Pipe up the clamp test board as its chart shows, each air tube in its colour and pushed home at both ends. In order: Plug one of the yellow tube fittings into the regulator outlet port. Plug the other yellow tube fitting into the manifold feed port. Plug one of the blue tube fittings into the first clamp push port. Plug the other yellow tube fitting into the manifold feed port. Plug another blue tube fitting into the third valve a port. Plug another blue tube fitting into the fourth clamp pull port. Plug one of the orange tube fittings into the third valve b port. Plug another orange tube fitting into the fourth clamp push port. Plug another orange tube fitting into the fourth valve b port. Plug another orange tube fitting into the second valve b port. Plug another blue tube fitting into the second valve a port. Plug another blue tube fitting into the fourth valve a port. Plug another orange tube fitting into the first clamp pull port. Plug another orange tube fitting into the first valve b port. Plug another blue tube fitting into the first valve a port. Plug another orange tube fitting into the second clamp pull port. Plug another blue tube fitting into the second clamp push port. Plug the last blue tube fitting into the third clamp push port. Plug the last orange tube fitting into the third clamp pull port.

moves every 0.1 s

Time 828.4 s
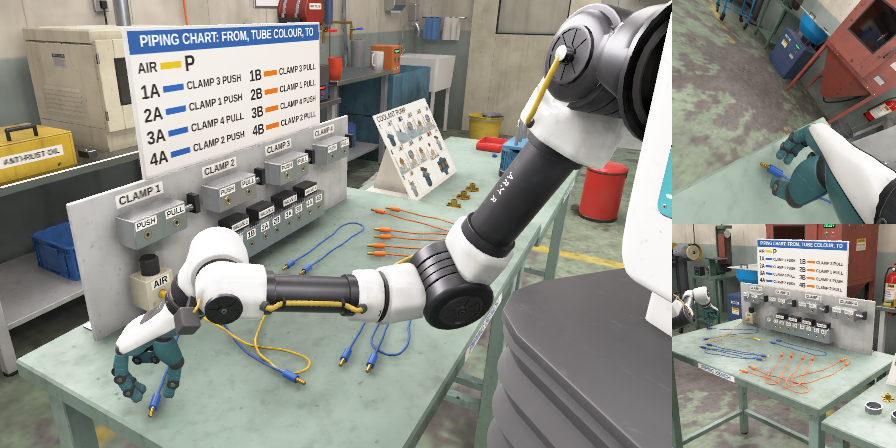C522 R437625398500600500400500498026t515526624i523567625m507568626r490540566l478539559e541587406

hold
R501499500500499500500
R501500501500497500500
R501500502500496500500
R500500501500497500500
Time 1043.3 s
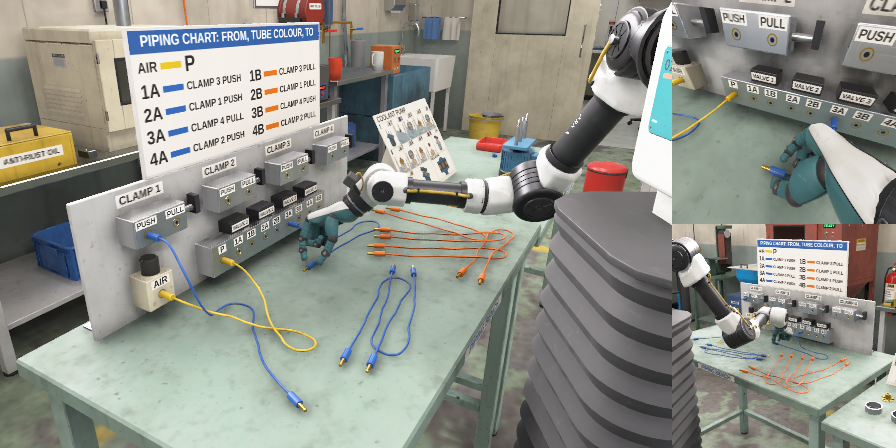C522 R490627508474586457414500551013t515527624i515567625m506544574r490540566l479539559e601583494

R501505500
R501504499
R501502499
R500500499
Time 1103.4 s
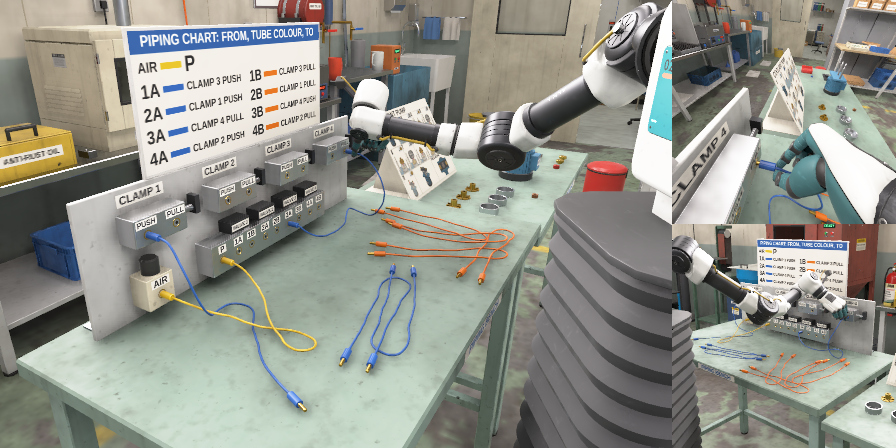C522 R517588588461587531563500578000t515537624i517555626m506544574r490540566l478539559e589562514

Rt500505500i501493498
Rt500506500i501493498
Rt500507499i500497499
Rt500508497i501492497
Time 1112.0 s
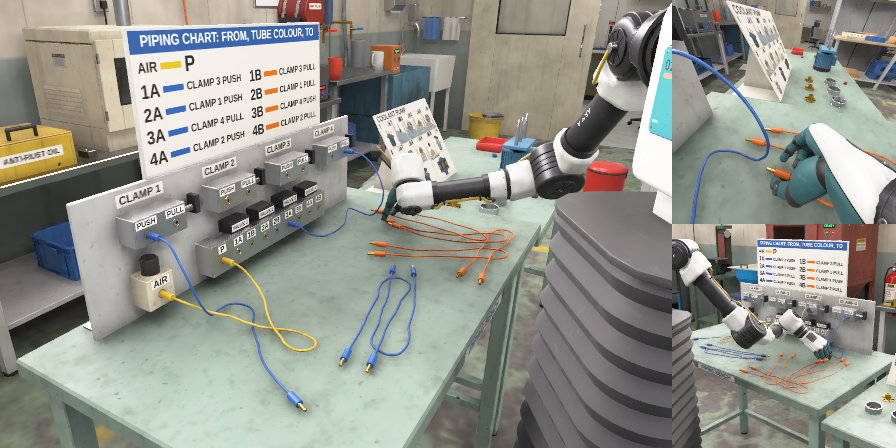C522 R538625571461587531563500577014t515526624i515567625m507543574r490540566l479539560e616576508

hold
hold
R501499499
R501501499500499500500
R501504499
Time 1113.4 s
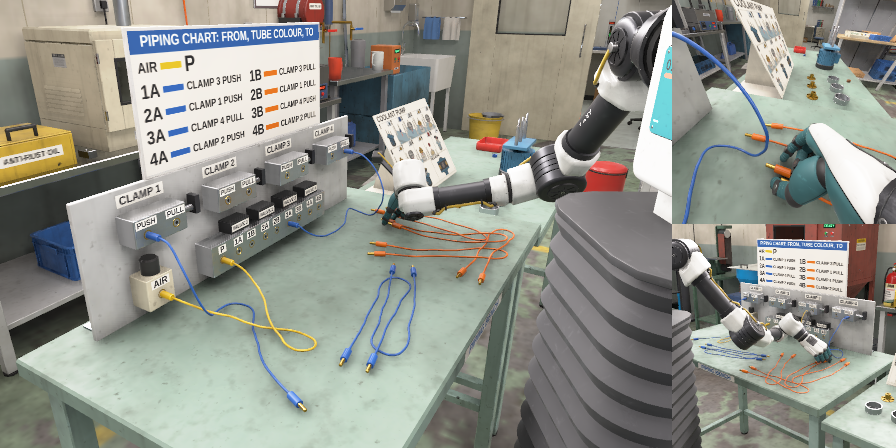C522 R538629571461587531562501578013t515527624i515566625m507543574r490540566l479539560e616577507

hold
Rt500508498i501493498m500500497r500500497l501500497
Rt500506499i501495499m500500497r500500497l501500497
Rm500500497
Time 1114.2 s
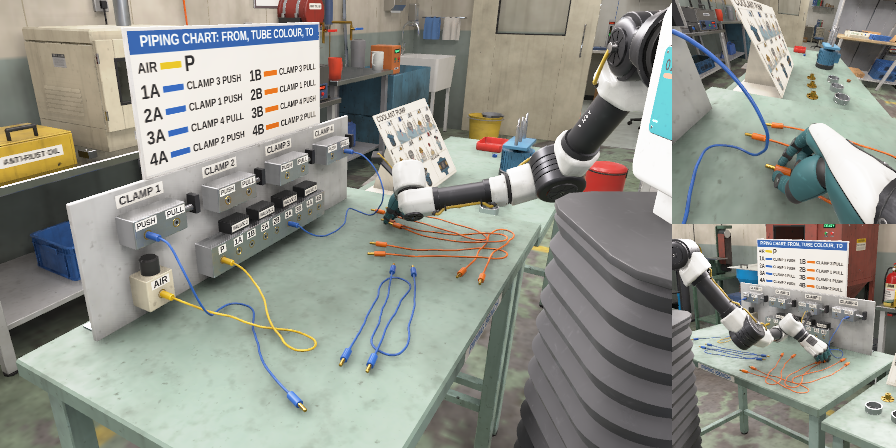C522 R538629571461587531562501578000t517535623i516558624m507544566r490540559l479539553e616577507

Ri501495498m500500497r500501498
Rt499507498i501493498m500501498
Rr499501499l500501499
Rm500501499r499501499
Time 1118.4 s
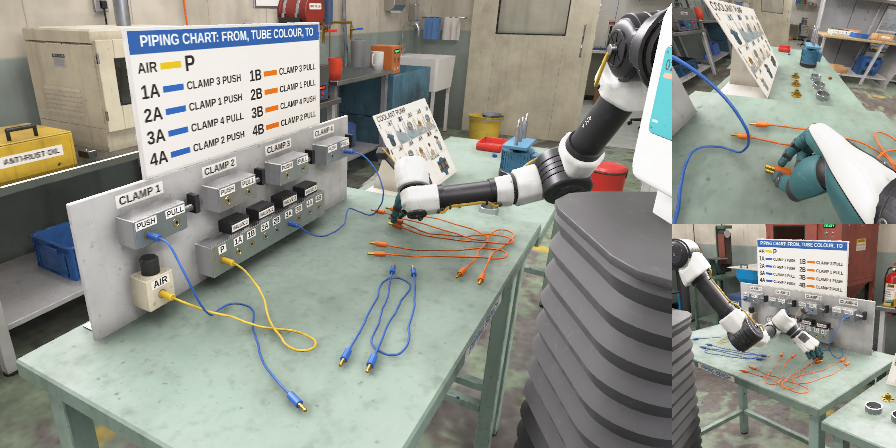C522 R542625564464587534570501571000t516536624i516558625m506544567r490542559l479541554e619578506

R500500499
hold
hold
hold
Rt500502500i500498500
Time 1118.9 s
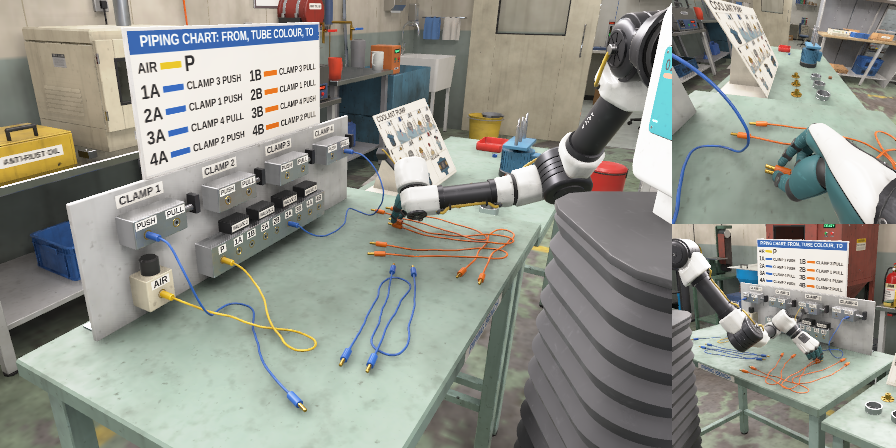C522 R542626564464587534570501571000t516536624i516558625m506544567r490542559l479541554e618578506

Rt499500500i500499500
R501499498t500500499i500499500
R501499497t500500499i500500499
R502499496t500501500
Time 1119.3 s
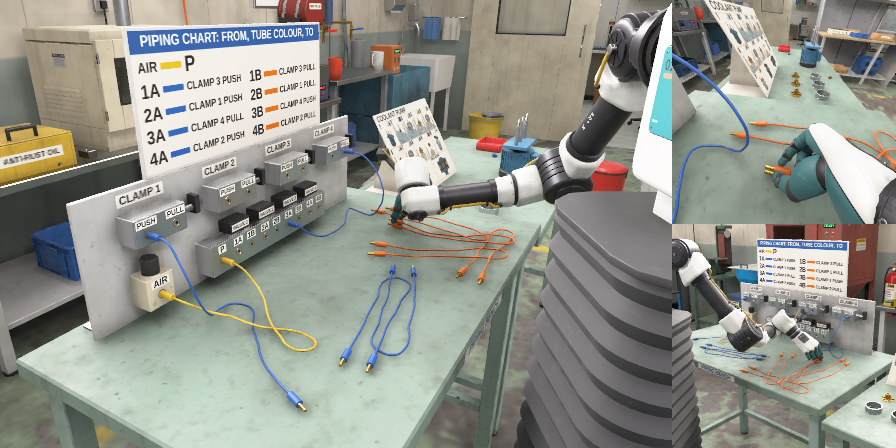C522 R543626563464587534570501571001t516535623i516558625m506544567r490542559l479541554e619578506

R503499496
R503499497t500498501i500502501m500500507r500498507l500498506
R502500498t500502499i501497499m500500506r500498506l500499505
Rm500500502r500500501l500500501
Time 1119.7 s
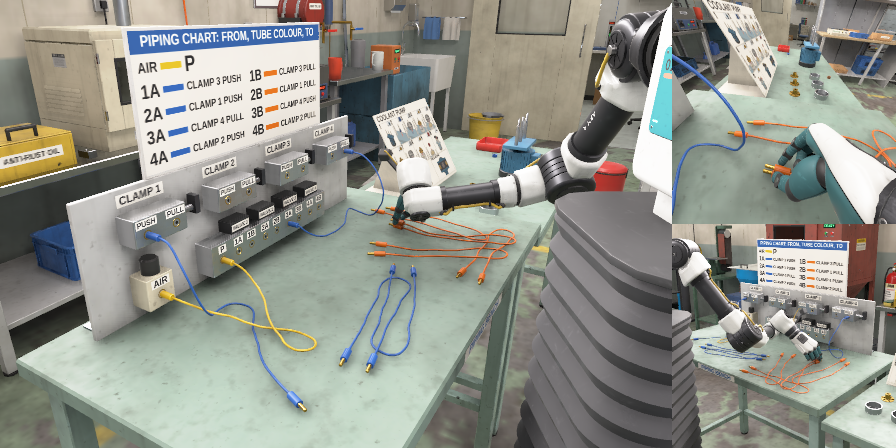C522 R544626563464587534570501571002t516534624i516560625m506543572r490540564l479539558e620578506

R500500499i500497499m500500497r500500497
hold
Rt500503500i500498500m500500497r500501498l500500498
Ri500497500
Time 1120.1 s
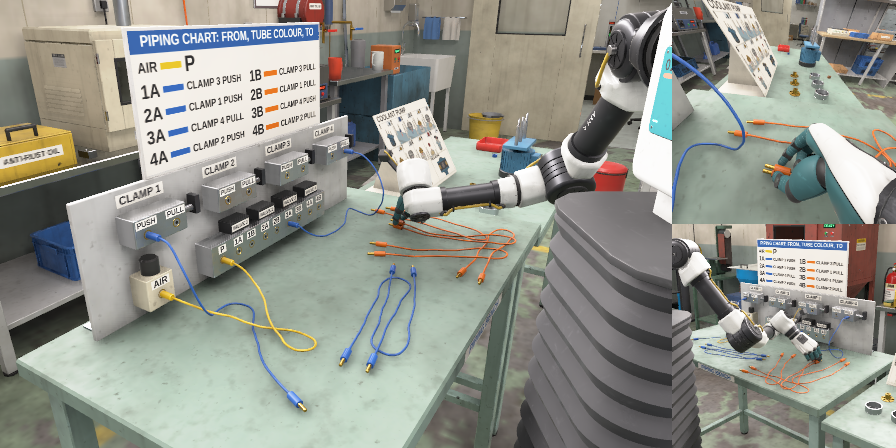C522 R544626562464587534570501571001t516535623i516559625m506544569r490540561l478540556e620578505

Rt499504499i500496499m500500498r500501498l500501498
Rm500500498
Rt500503499i501497499m500500499
Rt500501500i500499500m500500501r500500501l500499501
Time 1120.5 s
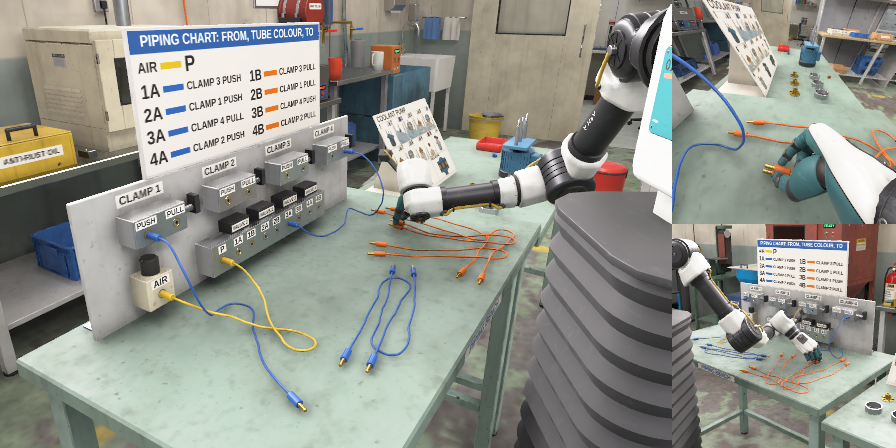C522 R544626562464587534570501571001t516535624i516558625m507544567r490541560l478541554e620578505

R499499499t500499500i500501500l500499501
Rt500498500i500502500
R499499498
R500499498i500501500
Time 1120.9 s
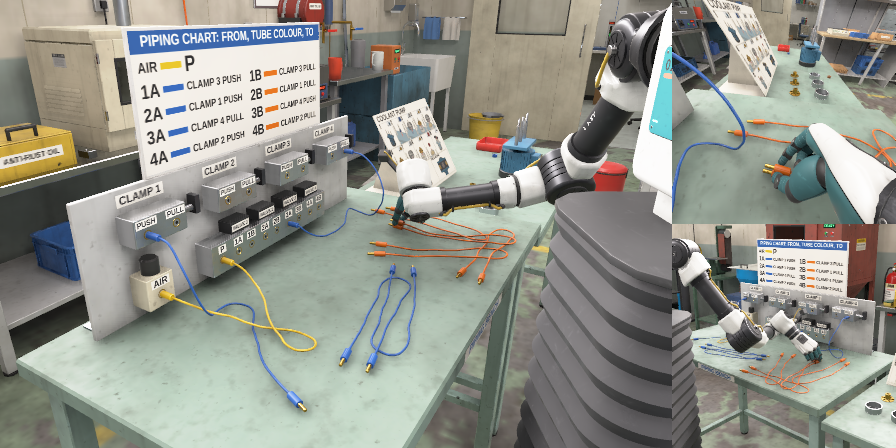C522 R543626562464587534570501571003t516533624i516560625m507544568r490541561l478540555e620579505

R502498497
R503498497
R503498496
hold
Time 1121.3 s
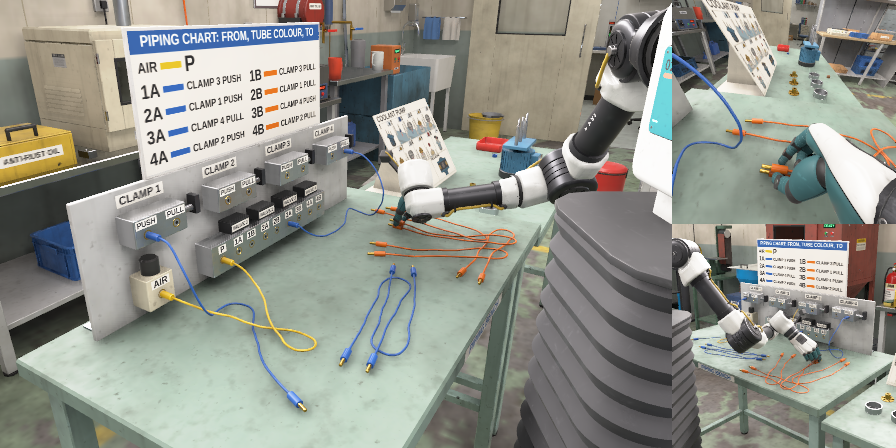C522 R544626561464587534570501571004t516533624i516560625m507544568r490541561l478540555e621579505

hold
hold
Rt499503501i500497501m500500506r500499505l501499505
hold
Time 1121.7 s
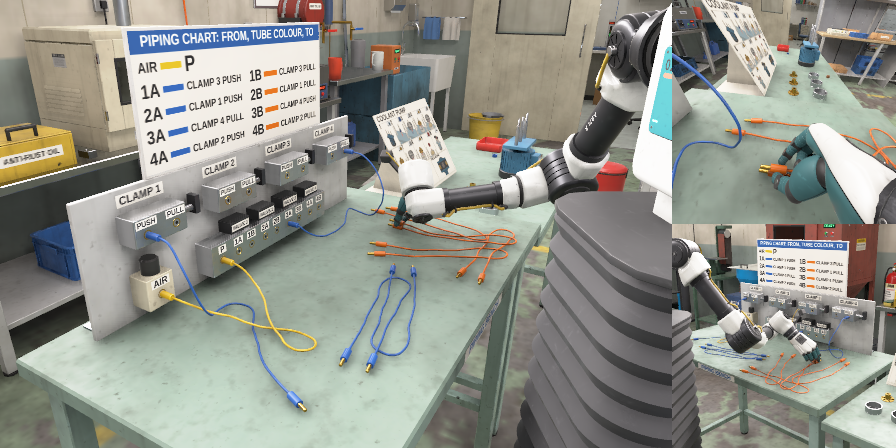C522 R544626561464587534570501571003t516533624i516560625m507544570r490541562l478540556e621579505

Rt499504500i500496500
Rt500502499
Rt501506498i501492497m500500499r500500499l500500499
Rt501511496i502489495m500500497r500500497l500500497
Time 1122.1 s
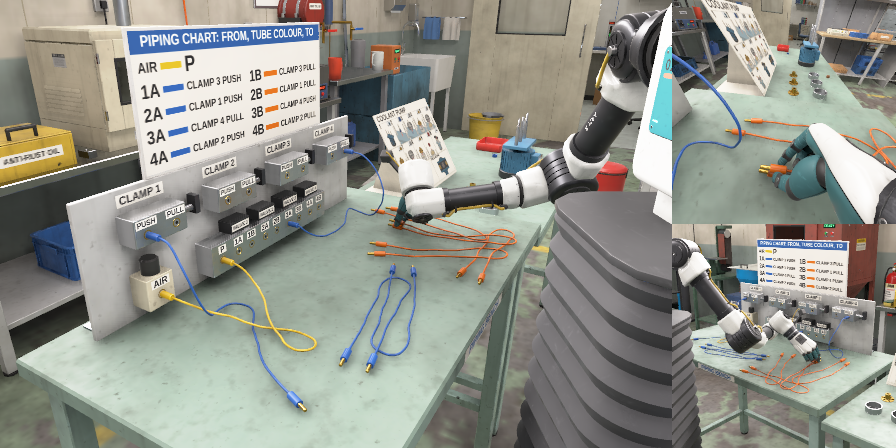C522 R545626561464587534570501571002t515534624i516558626m507544574r490540565l479539560e621579505

Rt501512496i502489496l501500497
Rt501512496m500500497r500500497
Rm500500497r500500497l501501497
Ri502488496m500500497
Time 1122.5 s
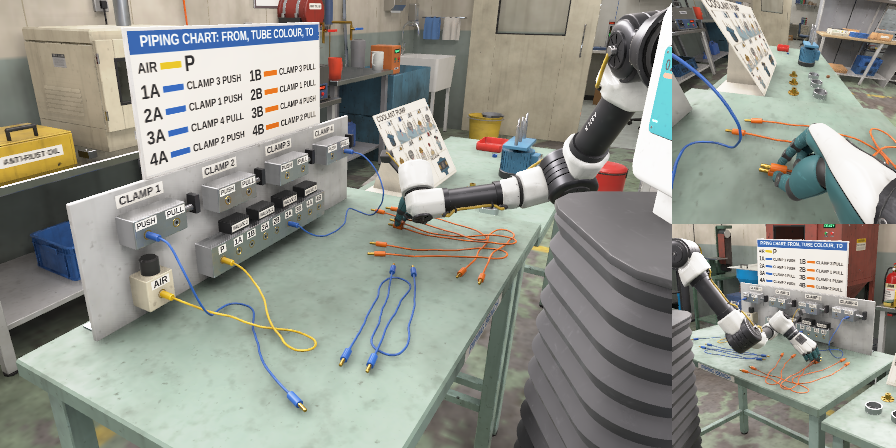C522 R544626561464587534570501571000t515536624i516558625m507544571r490540562l479539557e621579505

Rm500500497r500500497
Rm500500497r500500497l500500498
hold
Rm500500497r500501498l500500498
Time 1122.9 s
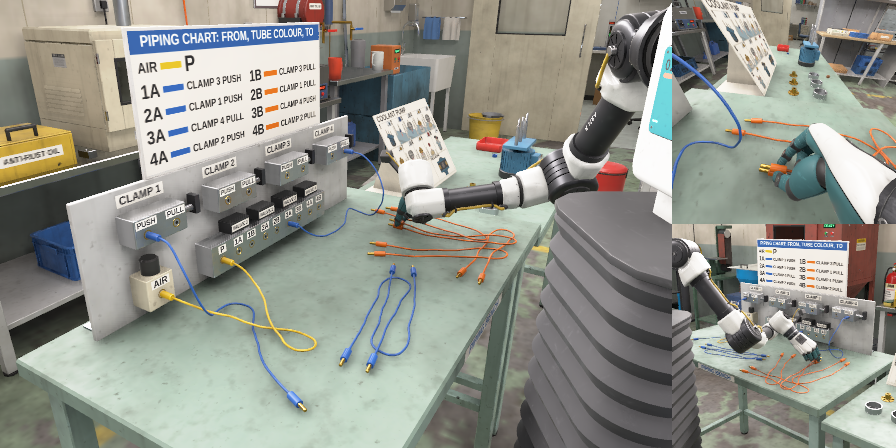C522 R544626561464587534570501571000t515536624i517558625m507544567r491540558l479540553e621579505

R500497499
R500496499i501489496m500500497r499501499l500501499
R500495499
R500494499m500501498r499501499
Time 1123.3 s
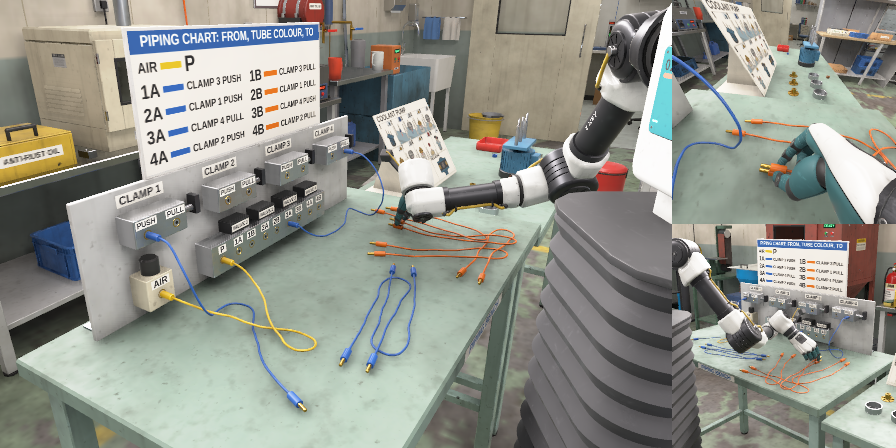C522 R544626561464587534570501571000t515536624i516558625m507544564r490541557l479540552e621578505

R499491499
R499489499r500501499l500501499
R500488499
R500487499
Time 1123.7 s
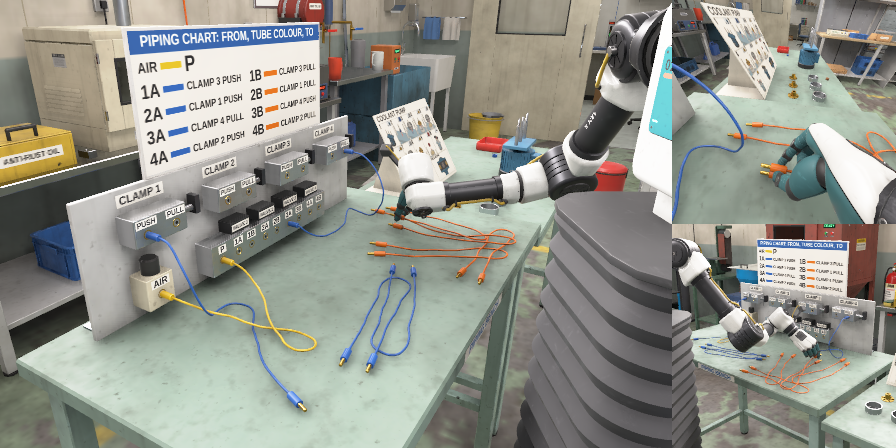C522 R544622561464587534570501571001t515536624i516558625m507545563r490542556l478542551e622577507

R496489497
R491495494500499500500
R483498491500498500500
R476498489500498500500
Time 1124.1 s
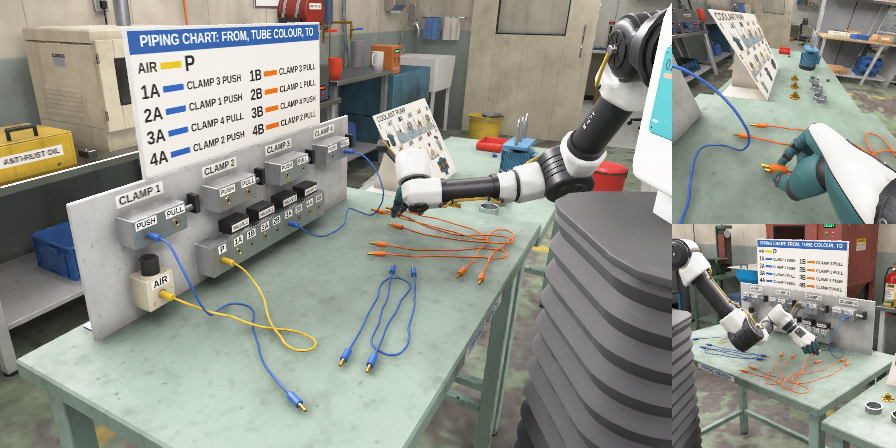C522 R541620559463587534569501572001t515536624i516558625m507545563r490542556l478542551e619578506

R472499487500498500500
R471499486501497500500
R472499486501497500500
R474498486500497500500
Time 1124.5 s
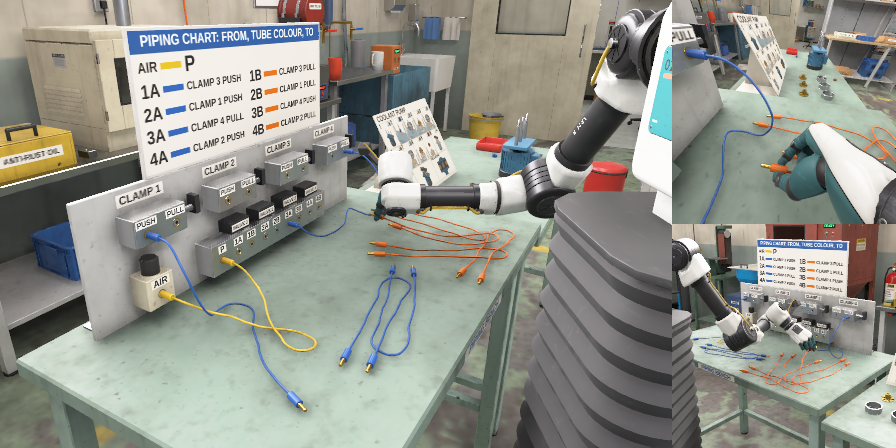C522 R529620554463587533567500575001t515536624i516558625m507545563r490542556l478542551e607583497

R474497486500498500500
R473496486500498501500
R473496486501497501500
R475496486501497500500
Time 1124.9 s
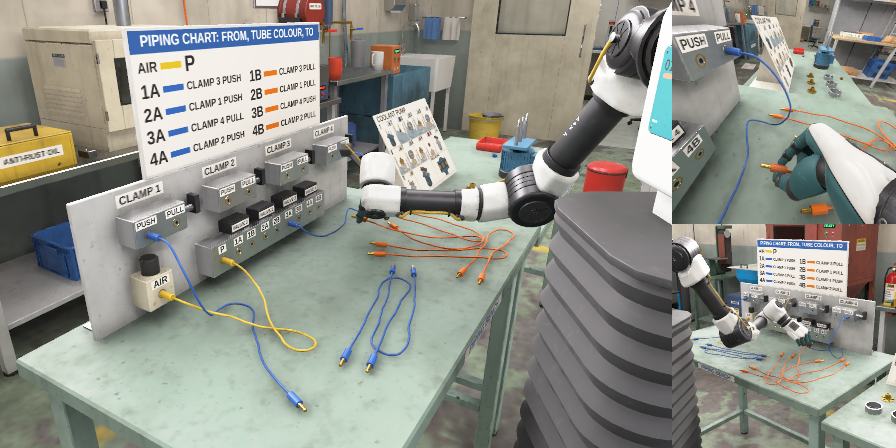C522 R518619549461587532564501577001t515536624i516558625m507545563r490542556l478542551e597584490

R476496485500497500500
R475496486500497500500
R474496485500497500500
R474497484500497500500
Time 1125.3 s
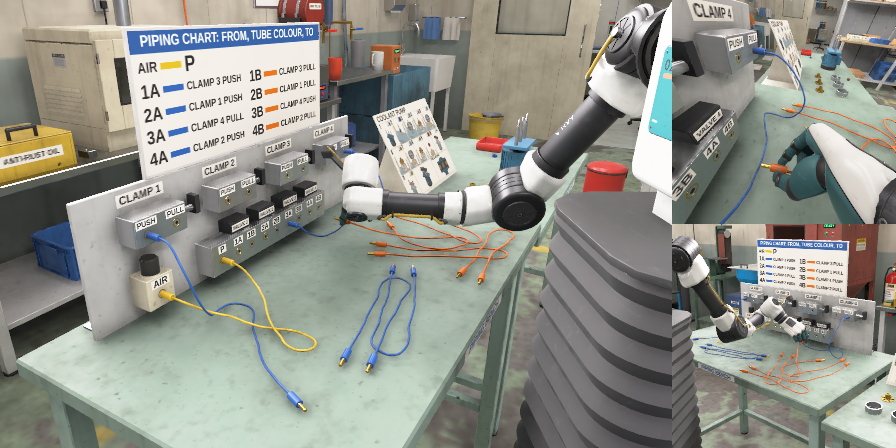C522 R507619543460587530561500579001t515536624i516558625m507545563r490542556l478542551e587583483

R475497485500497501500
R477496487
R482496489500498501500
R487496492
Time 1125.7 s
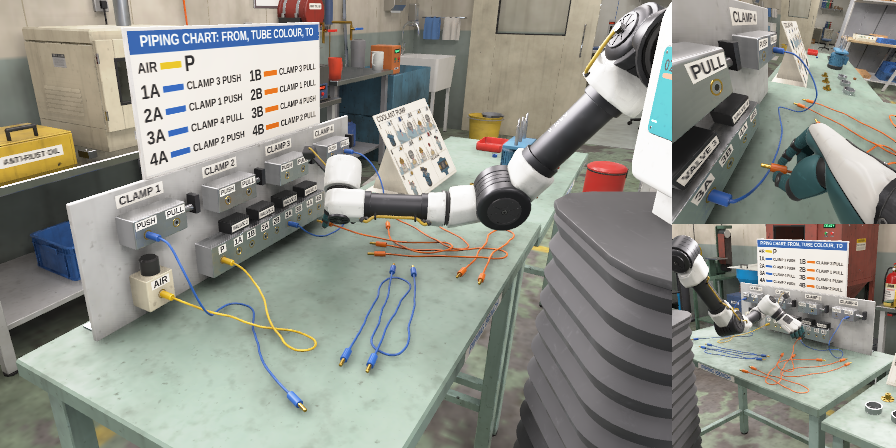C522 R497618538459587528558501581001t515536624i516558625m507545563r490542556l478542551e579580478

R490497496500499500500
R490497502
R491497505
R493498505
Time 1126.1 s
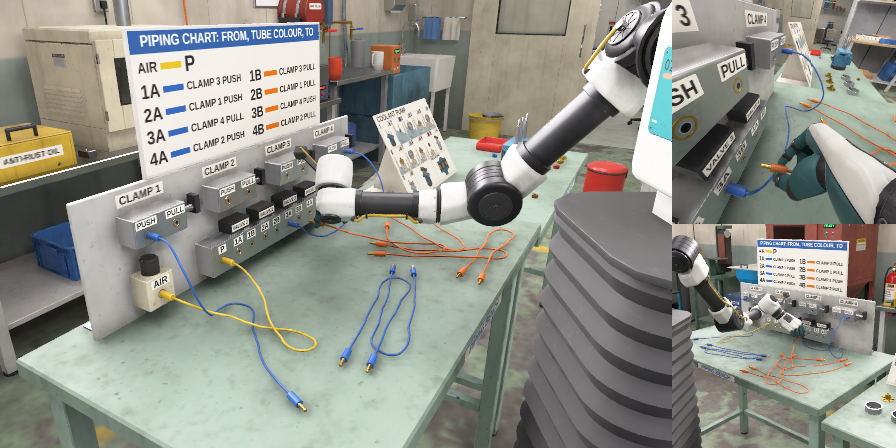C522 R493618538459587528557501582001t515536624i516558625m507545563r490542556l478542551e574578477

R495498503
R497498501
R499497500
hold
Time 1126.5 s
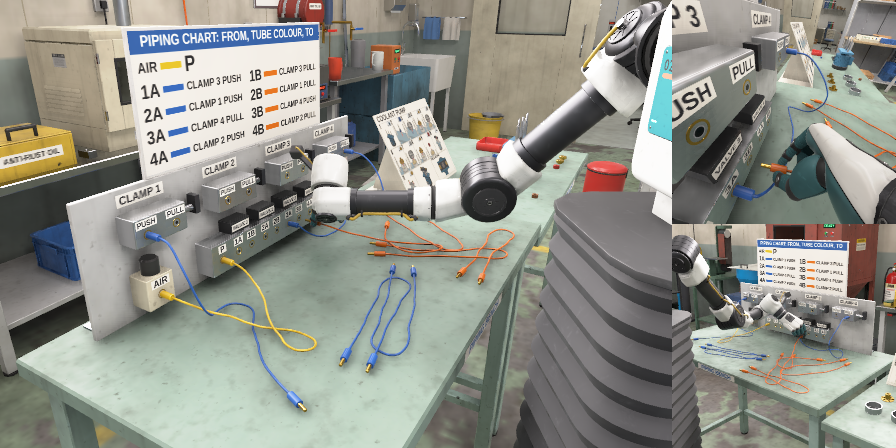C522 R491618539459587528557501582001t515536624i516558625m507545563r490542556l478542551e572576477

hold
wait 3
R502498500
hold
R502498499
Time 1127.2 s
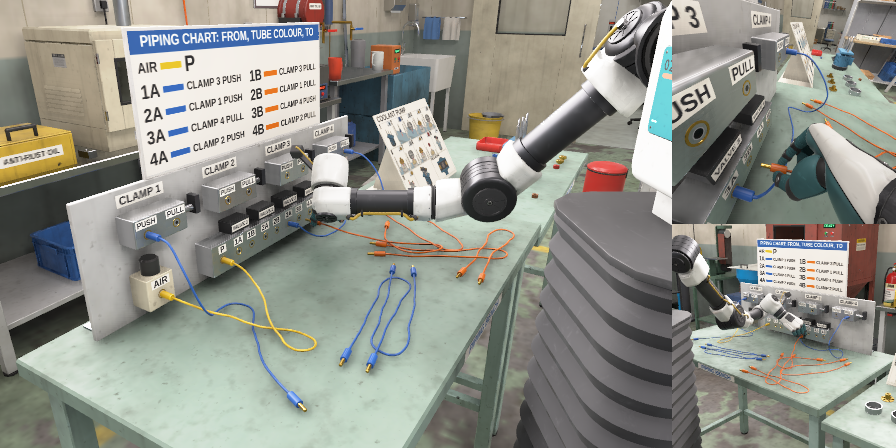C522 R491618540459587528557501582001t515536624i516558625m507545563r490542556l478542551e572576478

hold
hold
R500498499
R498498501500501500500
R495497502500502499500
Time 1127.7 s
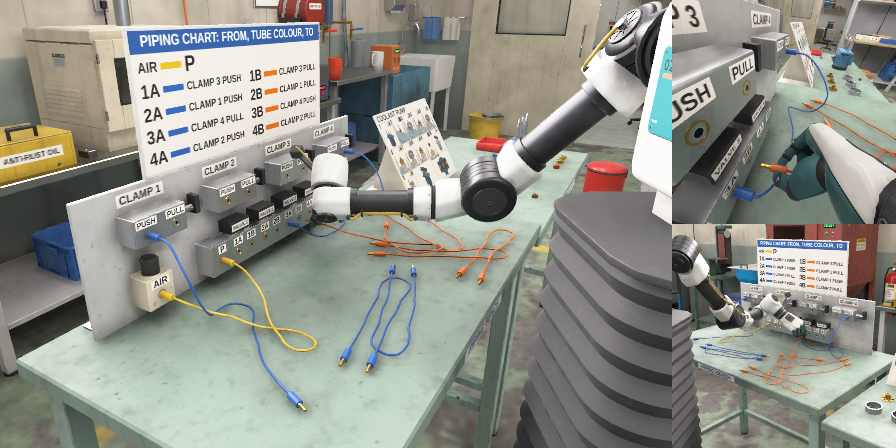C522 R491618540459587528558501582001t515536624i516558625m507545563r490542556l478542551e571576477

R494497503500502499500
R493497502500502499500
R495497502
R497497501
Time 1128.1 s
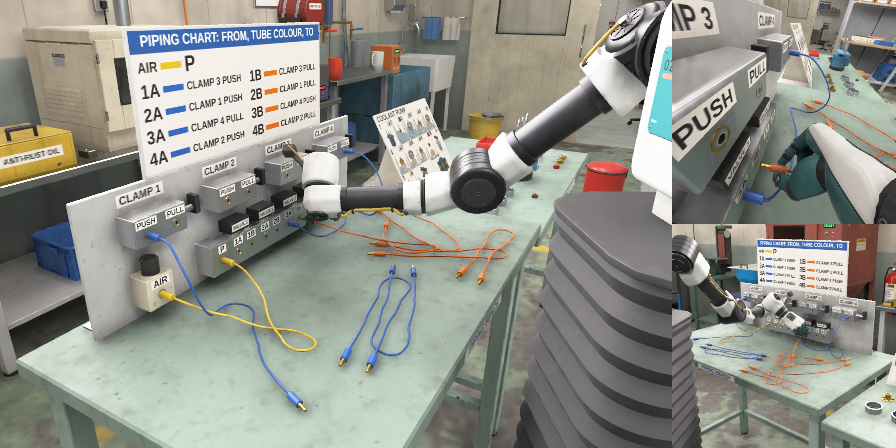C522 R488617541461587529560500580001t515536624i516558625m507545563r490542556l478542551e566572477

hold
hold
hold
R500498499500501500500
R499498499500502500500
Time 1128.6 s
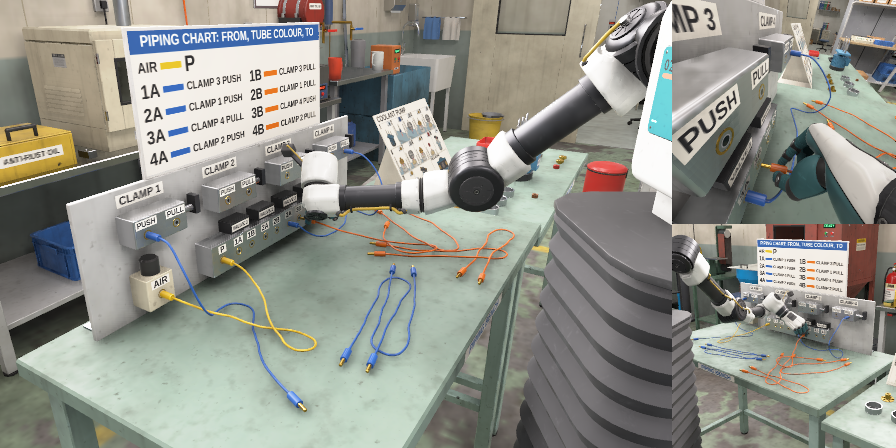C522 R488617542461587529560500580001t515536624i516558625m507545563r490542556l478542551e566571477

R498498499
R498498500
R499498501
hold
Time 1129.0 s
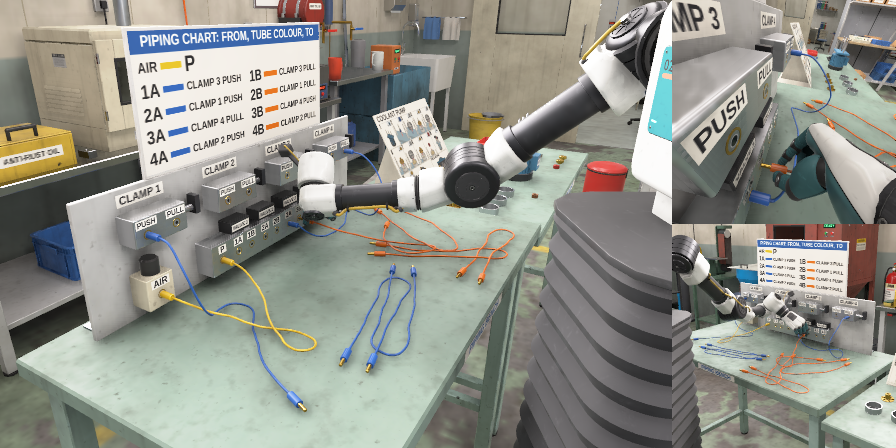C522 R487618542462587530561500579001t515536624i516558625m507545563r490542556l478542551e564569477

R500497500
hold
hold
hold
R500497500
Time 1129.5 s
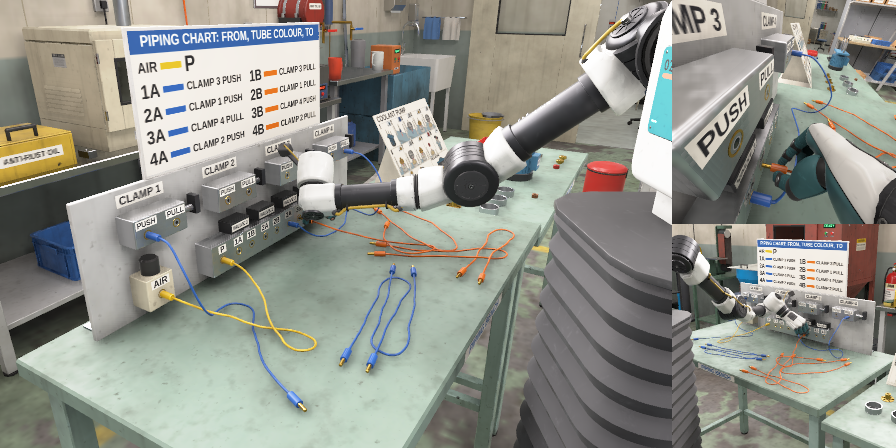C522 R486617542462587530561500579001t515536624i516558625m507545563r490542556l478542551e563569477

R499497500
R499497500
R499498500
R499498500
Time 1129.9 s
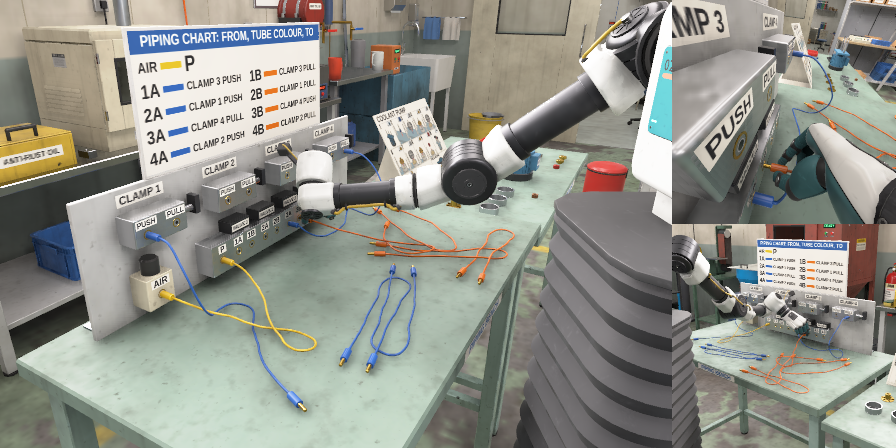C522 R486617543462587530561500579001t515536624i516558625m507545563r490542556l478542551e562568477

R499497500
R499497500
hold
hold
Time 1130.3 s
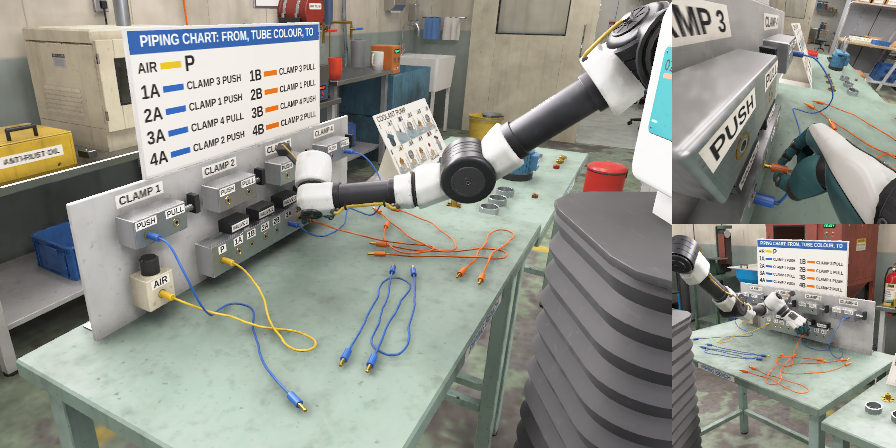C522 R485617543462588530561500579001t515536624i516558625m507545563r490542556l478542551e562567477

R498498500t503513496i502487496r500501500
Rt504516494i503484494
R497498500i503483494
R497498500
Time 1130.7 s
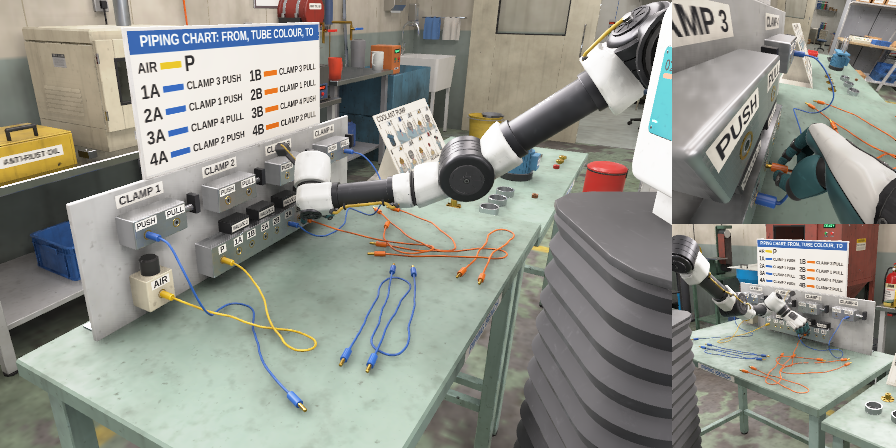C522 R485617543462587530561500579000t515537624i516559626m507545562r490543556l478542551e561566477

Rt503515495i503482493
R498497500
R498497500500500501500
hold
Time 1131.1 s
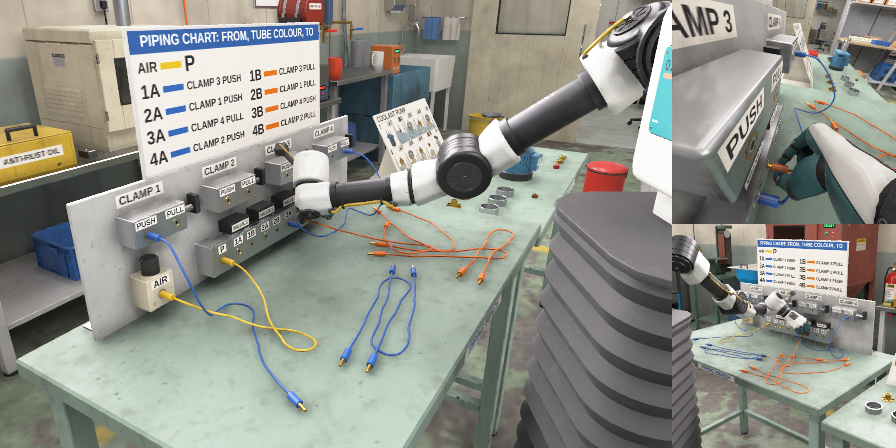C522 R484617543462587530562500579000t515537624i516559626m507545562r490543556l478542551e560565477

hold
R500497499
R501497499
R502498499
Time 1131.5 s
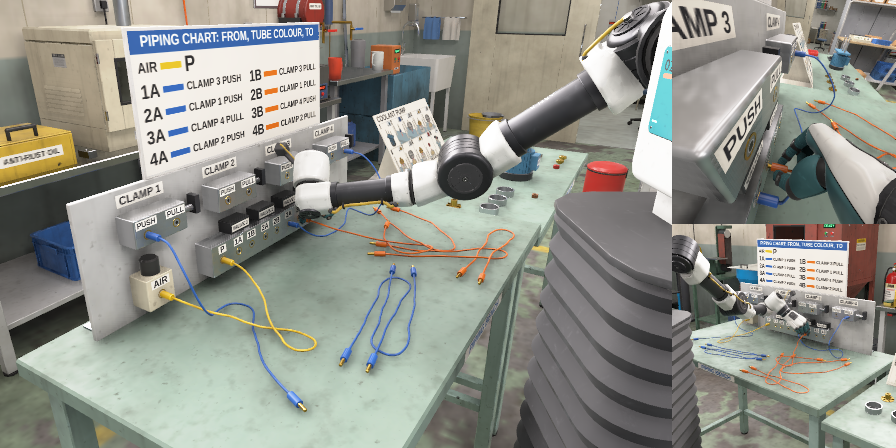C522 R484617543461587530562500579000t515537624i516558626m507545562r490543556l478542551e560565477

R503498499
hold
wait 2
Rt501508497i501491497
Rt499500500i499500500
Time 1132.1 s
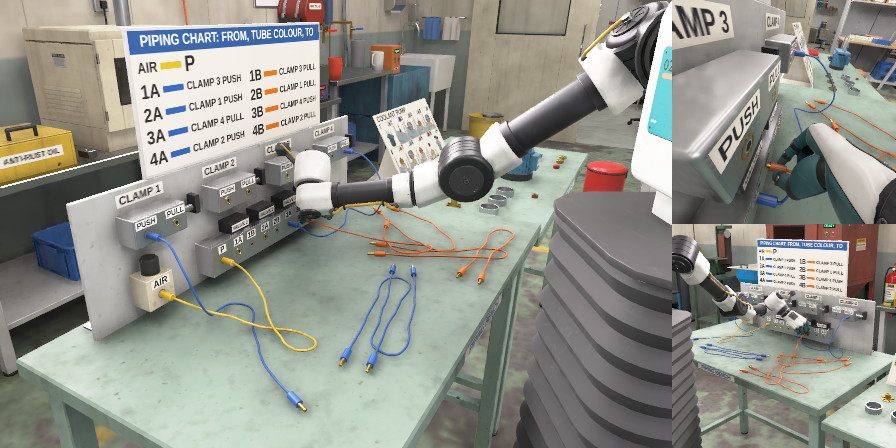C522 R484617543461587530561500579000t516536624i516558626m507545562r490543556l478542551e561566477

Rt500498500i500502500
Rt500496500i500504500
Rt500495500i500505500m500500502r500499502l500499501
Rt499495500m500497504r500500504l501497503
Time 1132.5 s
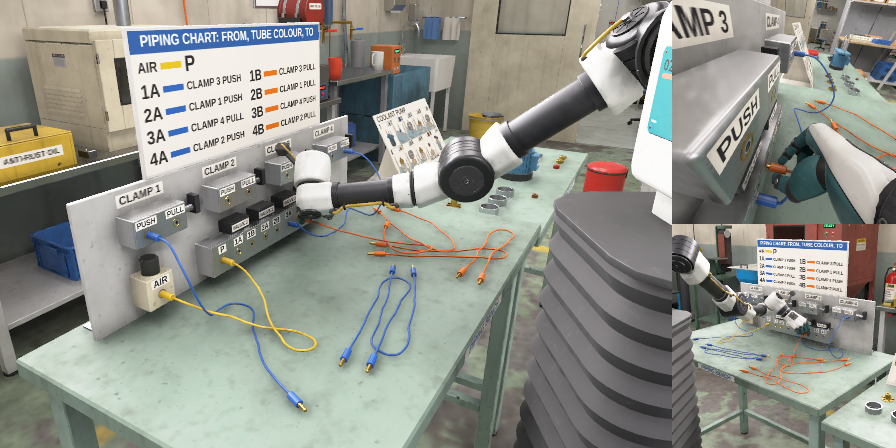C522 R485617543461587530561500579005t516533624i516561626m507545562r490543556l478542551e561566477

Rt499497500m500499505r500499504l501498505
Rm500498505r500497504
Rm499500507r500497504l500500502
Rr500499505l500500503
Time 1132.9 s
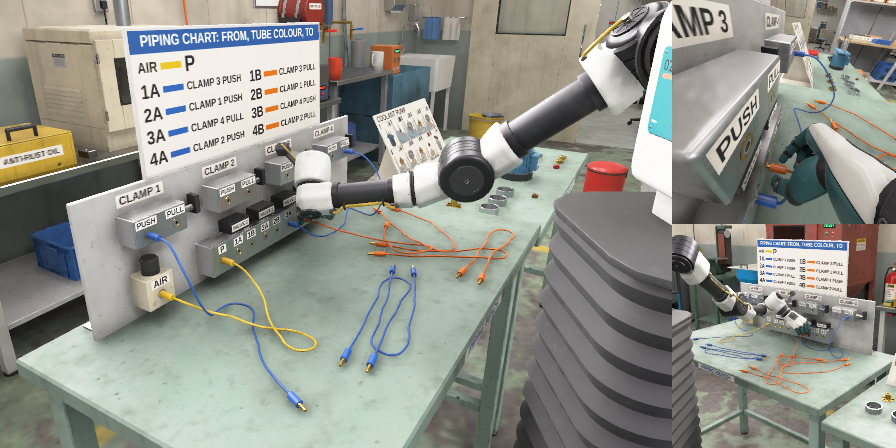C522 R485617543461587530561500579009t515529624i516565626m507543570r490540562l479539556e561566477

R503497498m500501504
R506497496r500500502l500500503
R509498494m500501501r500500501
R510498494501500501500m500500501
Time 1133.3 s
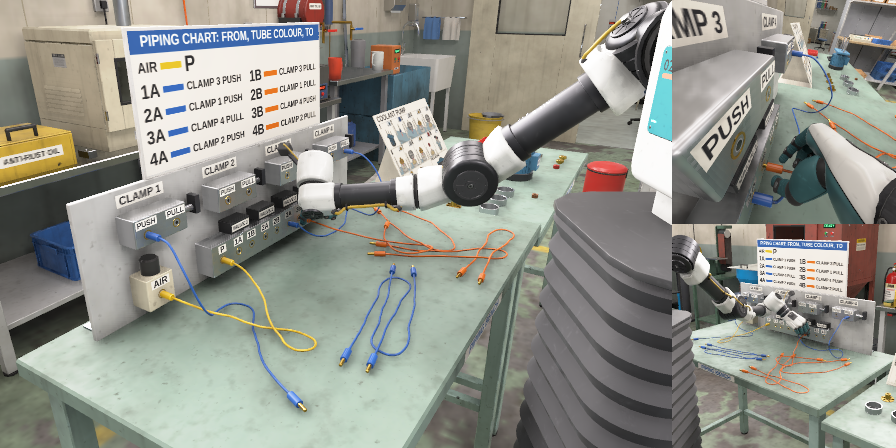C522 R486617542461587530561500579010t515529624i516565626m507544573r490540566l479539559e564569477

R509497495
R507498496
R504498497
hold
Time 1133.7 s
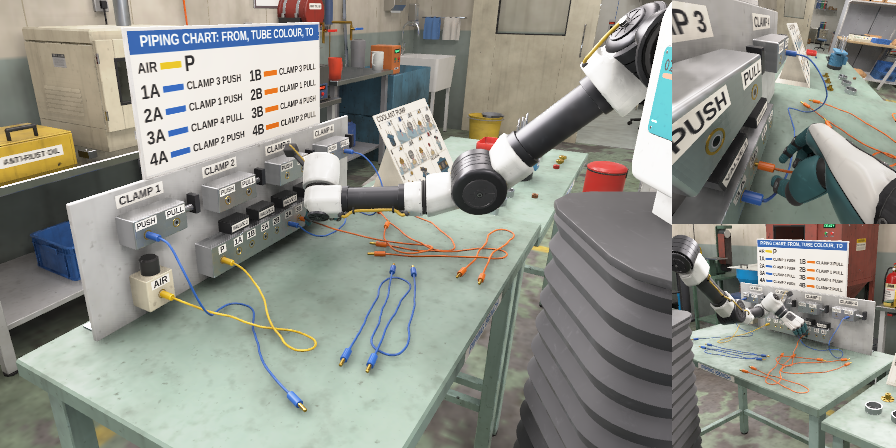C522 R489617541460587530561500579010t515529624i516565626m507543574r490540566l479539559e567572477

hold
hold
R500499499t500504500i500493499
hold
R500499499t500504500i500494500
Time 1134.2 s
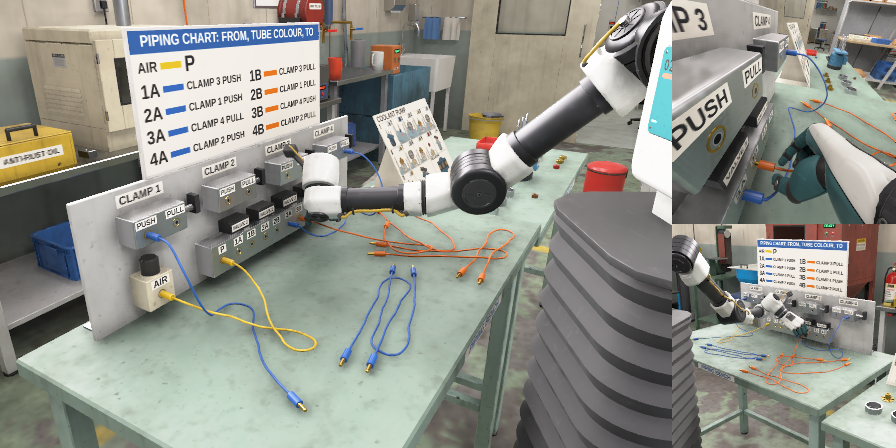C522 R489617541461587530561500579004t515532624i516559625m507543574r490540566l479539559e567572477

Rt500504500i500496500
Ri500496500
Rt500504500i501495500
Rt500504500i501495500
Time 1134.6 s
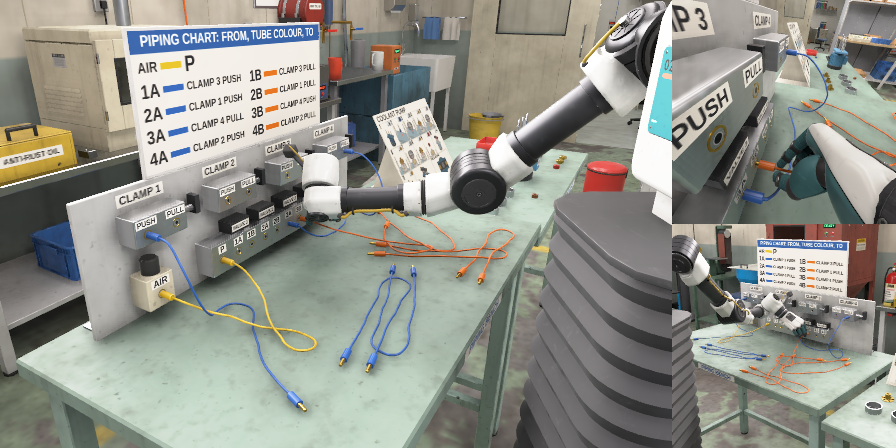C522 R489618541460587530561500579000t515536624i516555626m507543574r490540566l479539559e567572477

Rt500504500i501494499
Rt500504500i501494498
R500498499t500505500i501494498
R499498499t500505500
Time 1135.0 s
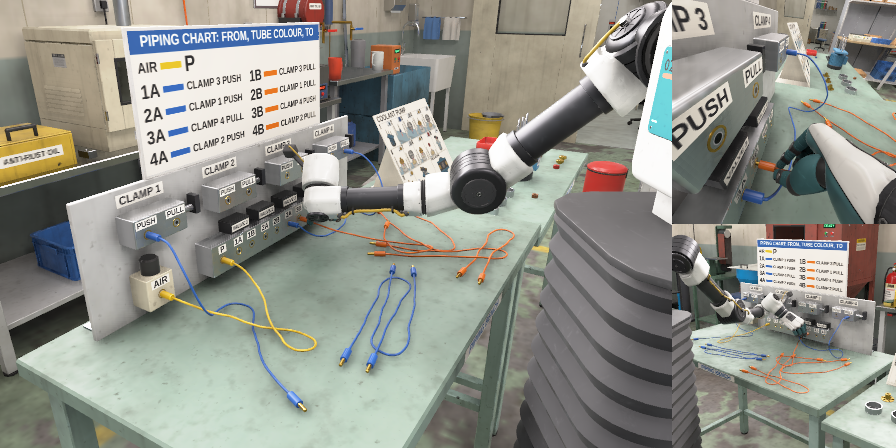C522 R488618541461587530561500579000t515539625i516555626m507543574r490540566l479539559e567572477

R498498500t500502499i500497499
R497498501t501512495i502485495m500500499r500500499l500500499
R497498501t503522490i505475489m500500497r500500497l501500497
R496497501t504529486i506469484
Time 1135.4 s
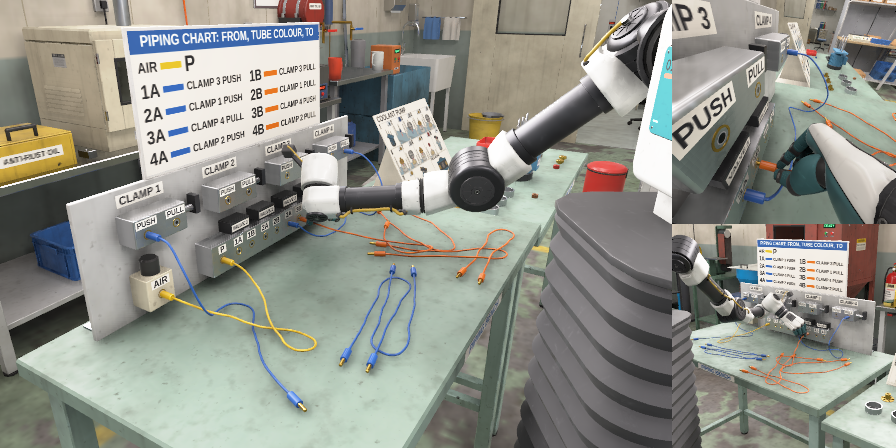C522 R488618541461587530562500579000t515539624i516553626m507543572r490540564l479539557e565571477

R495497501m500500497r500500497
R494497502m500500497r500500497l501500498
R493497502m500500497l500500498
R492497503m500500497r500500497l500500498
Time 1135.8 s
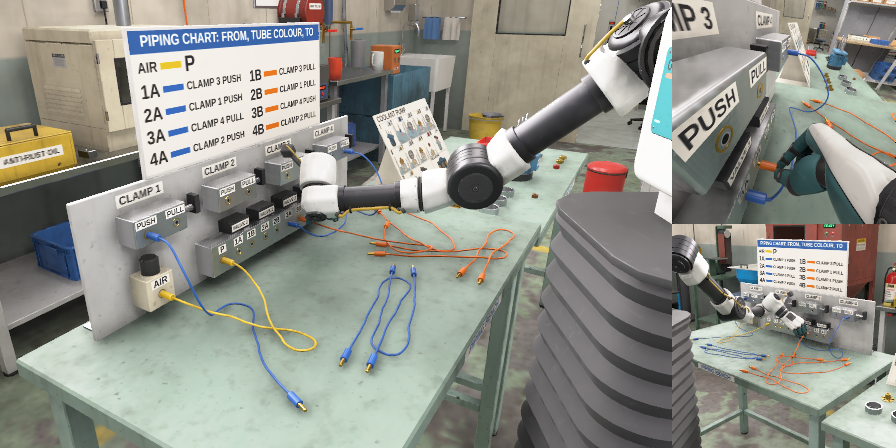C522 R488618541461587530562500579000t515540624i516553626m507544569r490540561l479539555e564570477

R492497503m500500497r500500497l500500498
R491497503m500500497l500501498
R492498502m500500497r500501498l500501498
R492497502m500500497r500501498
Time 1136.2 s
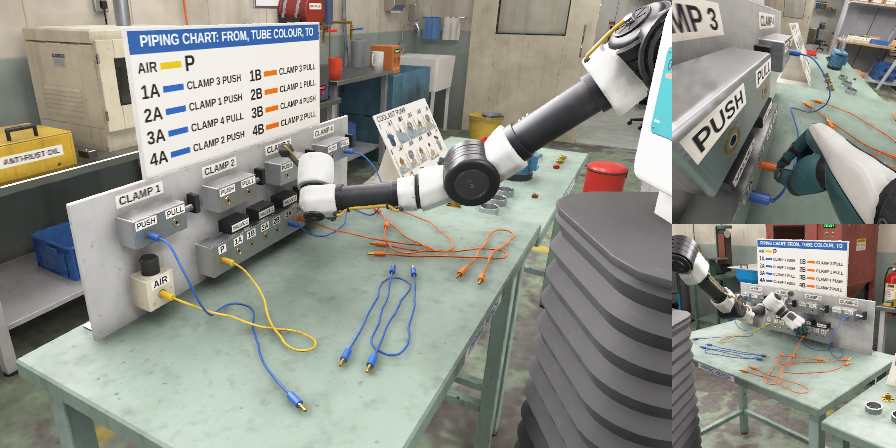C522 R487618542462587530562500579000t515540624i516553626m507544565r490540558l479540552e563568477

Rm500501498l500501499
R492497502r499501499l500501499
Rm500501499
Rr500501499l500501499
Rr500502499
hold
R494497501
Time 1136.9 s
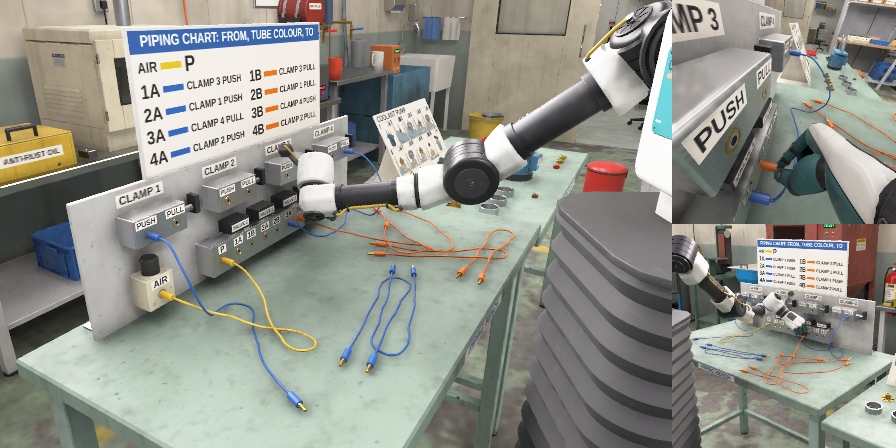C522 R487617542462587530562500579000t515540624i516553626m507545563r490543556l478542551e562568477

R496497501
R497498500
R498498499
R499498499
